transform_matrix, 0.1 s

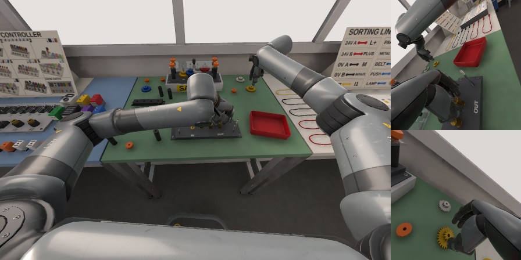R 806 -276 861, -1 0 -100, 100 -10 -1, 33, tips 16 23 124, 26 72 125, 6 72 124, -13 40 67. L 491 -77 849, 0 1 -100, -70 71 0, 21, tips 17 -28 124, 25 -65 125, 6 -66 125, -13 -41 61. Base. Camera 126 4 1251, 62 4 -78, 6 -100 0
right matrix: 0.099 0.995 -0.006 0.806 0.995 -0.099 -0.002 -0.276 -0.003 -0.006 -1.000 0.861; gripper: 0.033; thumb: 0.016 0.023 0.124; index: 0.026 0.072 0.125; middle: 0.006 0.072 0.124; ring: -0.013 0.040 0.067
left matrix: -0.711 -0.703 0.000 0.491 -0.703 0.711 0.006 -0.077 -0.004 0.004 -1.000 0.849; gripper: 0.021; thumb: 0.017 -0.028 0.124; index: 0.025 -0.065 0.125; middle: 0.006 -0.066 0.125; ring: -0.013 -0.041 0.061
base: 0.000 0.000 0.000

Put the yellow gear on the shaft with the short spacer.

right matrix: 0.099 0.995 -0.006 0.806 0.995 -0.099 -0.002 -0.276 -0.003 -0.006 -1.000 0.862; thumb: 0.017 0.022 0.124; index: 0.026 0.072 0.124; ring: -0.013 0.040 0.066
left matrix: -0.711 -0.703 0.001 0.491 -0.703 0.711 0.006 -0.077 -0.004 0.003 -1.000 0.850; gripper: 0.022; thumb: 0.017 -0.027 0.124; index: 0.026 -0.066 0.125; ring: -0.013 -0.040 0.065
